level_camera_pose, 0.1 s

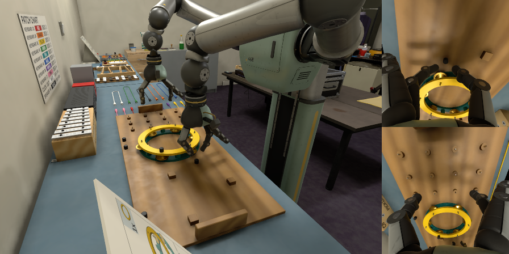R -145 301 904, 0 100 0, 94 0 35, 100, tips 0 -60 145, 23 100 131, 0 58 147, -23 103 129. L 18 356 588, 3 100 1, -86 3 -51, 26, tips 0 22 145, 23 -98 133, 0 -21 147, -23 -100 132. Base. Camera 1239, 0 43 90, 100 0 0
R464575476500600500594500535100t500500500i500500500m500500500r500500500 L505589397503600501414503449026t500500500i500500500m500500500r500500500 B500500500

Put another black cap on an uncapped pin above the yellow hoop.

R464575476500600500593500535101i500503497 L505591397503600501414503449026t500499500i500496496r500497497
